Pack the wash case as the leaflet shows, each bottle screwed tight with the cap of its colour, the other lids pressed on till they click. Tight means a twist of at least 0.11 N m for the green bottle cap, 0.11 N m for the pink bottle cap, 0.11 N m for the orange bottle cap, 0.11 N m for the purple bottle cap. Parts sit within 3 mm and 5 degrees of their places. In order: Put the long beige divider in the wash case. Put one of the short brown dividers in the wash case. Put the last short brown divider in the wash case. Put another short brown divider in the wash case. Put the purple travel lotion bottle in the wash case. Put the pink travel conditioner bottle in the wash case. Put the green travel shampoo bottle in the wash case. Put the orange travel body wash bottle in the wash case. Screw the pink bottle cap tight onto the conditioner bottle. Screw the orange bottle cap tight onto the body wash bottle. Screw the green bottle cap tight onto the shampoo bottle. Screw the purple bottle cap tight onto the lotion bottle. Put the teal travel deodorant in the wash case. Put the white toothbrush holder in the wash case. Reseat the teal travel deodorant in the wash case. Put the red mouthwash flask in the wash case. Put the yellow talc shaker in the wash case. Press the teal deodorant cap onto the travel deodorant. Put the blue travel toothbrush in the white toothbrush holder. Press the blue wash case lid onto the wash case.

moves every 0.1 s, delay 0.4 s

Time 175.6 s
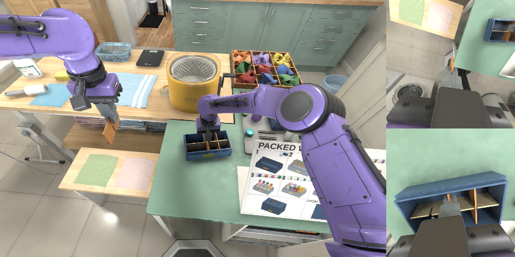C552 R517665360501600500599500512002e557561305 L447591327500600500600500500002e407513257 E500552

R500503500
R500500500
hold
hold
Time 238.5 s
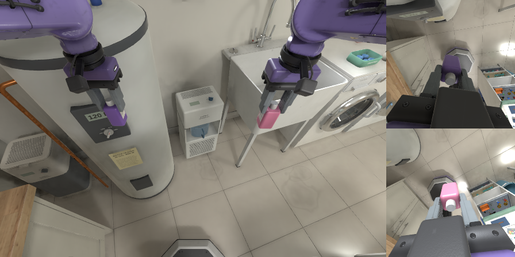C552 R553583328500600500600500499038e598514258 L449583330500600500600500499038e413510257 E500552

B545496414
B545496415
B544496414
B544496415
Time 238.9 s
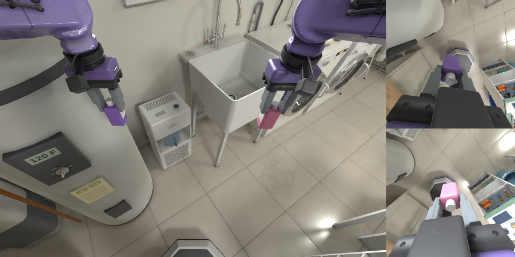C552 R554583328500600500600500499038e599514258 L449583330500600500600500499038e413510256 E500552

B544496416
R501499499 B543496417
B542496419
B541496422
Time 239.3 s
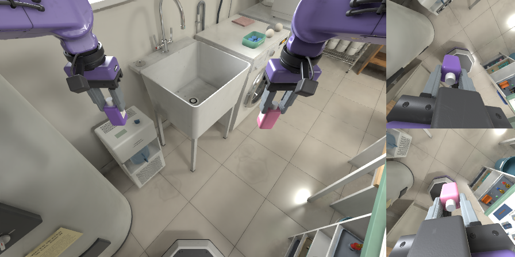C552 R554583328500600500600500499038e598514258 L449583330500600500600500499038e413510256 E500552

B540497425
B538497428
B536497431
B534497435
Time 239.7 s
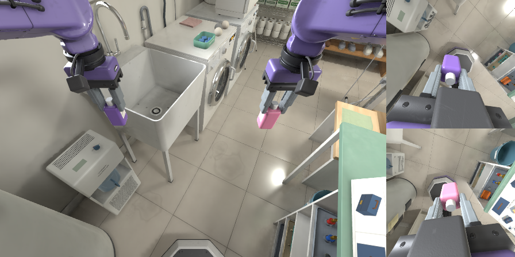C552 R554583328500600500600500499038e598514258 L449583330500600500600500499038e413510256 E500552

L500499498 B531497440
R500499499 B529497445
B526498451
B524498458
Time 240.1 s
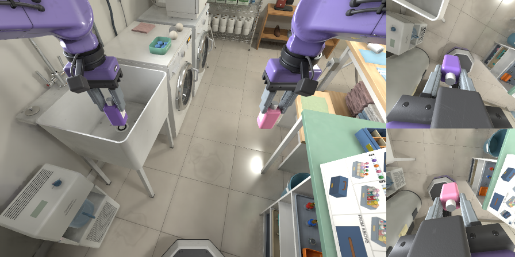C552 R554583328500600500600500499038e598514258 L449583330500600500600500499038e413510256 E500552

B521498463
R499499499 L499499499 B518498468
B514499475
B511499480
